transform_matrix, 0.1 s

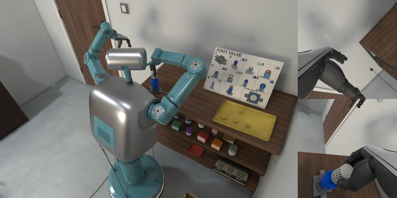R 433 83 160, 0 0 -100, 60 80 0, 34, tips 14 21 124, 24 70 125, 6 70 125. L 440 368 261, 0 0 -100, -100 0 0, 96, tips 15 12 123, 21 -106 124, 4 -106 125. Base. Camera -436 -739 999, 51 54 -67, 66 -75 -10
right matrix: -0.798 0.603 -0.001 0.433 0.603 0.798 0.002 0.083 0.002 0.001 -1.000 0.160; gripper: 0.034; thumb: 0.014 0.021 0.124; index: 0.024 0.070 0.125; middle: 0.006 0.070 0.125
left matrix: 0.000 -1.000 0.000 0.440 -1.000 0.000 -0.001 0.368 0.001 0.000 -1.000 0.261; gripper: 0.096; thumb: 0.015 0.012 0.123; index: 0.021 -0.106 0.124; middle: 0.004 -0.106 0.125
base: 0.000 0.000 0.000

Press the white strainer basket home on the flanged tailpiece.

right matrix: -0.798 0.603 -0.001 0.433 0.603 0.798 0.003 0.083 0.002 0.002 -1.000 0.153; gripper: 0.019; thumb: 0.016 0.048 0.116; index: 0.022 0.056 0.122; middle: 0.006 0.057 0.121
left matrix: -0.001 -1.000 0.000 0.440 -1.000 0.001 -0.001 0.368 0.001 0.000 -1.000 0.261
